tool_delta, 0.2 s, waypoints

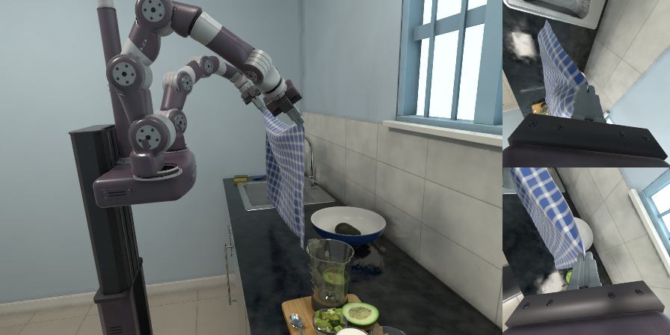R 140 88 951, 54 69 48, 83 -53 -17, 2. L 56 87 1568, 59 78 -21, 81 -54 23, 2. Camera 1513, -1 24 97, 100 6 0

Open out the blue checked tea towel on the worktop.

R497499504500500500498 L502500505500500498498
